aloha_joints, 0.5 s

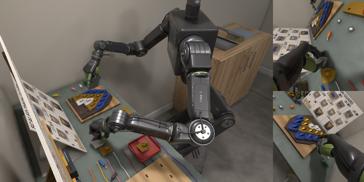R joints 41 15 -31 84 53 -74 -28, 552 -42 52, 5 9 -99, 51 85 10, 0, tips 33 78 94, 29 110 121, 5 40 64, -10 37 59, -22 38 55. L joints 2 56 -1 103 74 -59 -49, 459 378 36, 25 14 -96, -61 79 -5, 20, tips 14 -30 124, 24 -65 125, 7 -65 125, -10 -40 66, -21 -39 59. Torso joints 407. Base. Camera 293 935 753, 0 -78 -63, -100 2 -2
[0.041, 0.985, -0.019, 1.798, 1.288, -1.031, -0.860, 0.21, 0.014, -0.030, 0.124, 0.024, -0.065, 0.125, 0.007, -0.065, 0.125, -0.010, -0.040, 0.066, -0.021, -0.039, 0.059, 0.711, 0.258, -0.548, 1.461, 0.923, -1.283, -0.482, 0.00, 0.033, 0.078, 0.094, 0.029, 0.110, 0.121, 0.005, 0.040, 0.064, -0.010, 0.037, 0.059, -0.022, 0.038, 0.055, 0.407, 0.000, 0.000, 0.000]

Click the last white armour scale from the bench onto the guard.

[0.053, 0.970, -0.034, 1.764, 1.291, -1.020, -0.892, 0.21, 0.015, -0.030, 0.124, 0.024, -0.065, 0.125, 0.007, -0.065, 0.125, -0.010, -0.040, 0.066, -0.021, -0.039, 0.059, 0.711, 0.258, -0.548, 1.462, 0.923, -1.283, -0.482, 0.00, 0.033, 0.078, 0.094, 0.029, 0.109, 0.121, 0.005, 0.040, 0.064, -0.010, 0.037, 0.059, -0.022, 0.038, 0.055, 0.407, 0.000, 0.000, 0.000]
